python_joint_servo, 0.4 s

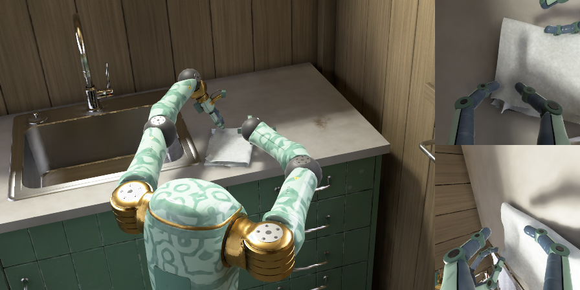R joints 99 -4 -92 58 51 -40 -131, 596 166 947, 73 47 -50, -42 -27 -87, 36, tips 0 -24 97, 0 23 97. L joints 107 28 -96 20 -60 85 -157, 593 262 948, 25 -41 -88, -86 -51 0, 16, tips 0 13 96, 0 -13 96. Torso joints 270. Camera -764 -604 1856, 71 47 -52, 51 -86 -7
right.servo_j([1.734, -0.069, -1.612, 1.007, 0.898, -0.689, -2.285])
right.gripper.move(0.036)
right.move_thumb(0.000, -0.024, 0.097)
right.move_index(0.000, 0.023, 0.097)
left.servo_j([1.862, 0.489, -1.667, 0.352, -1.041, 1.483, -2.735])
left.gripper.move(0.016)
left.move_thumb(0.000, 0.013, 0.096)
left.move_index(0.000, -0.013, 0.096)
torso.move(0.270)

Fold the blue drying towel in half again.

right.servo_j([1.734, -0.069, -1.612, 1.007, 0.896, -0.690, -2.284])
right.move_thumb(0.000, -0.023, 0.096)
right.move_index(0.000, 0.023, 0.096)
left.servo_j([1.834, 0.547, -1.666, 0.452, -1.044, 1.435, -2.711])
left.move_thumb(0.000, 0.014, 0.096)
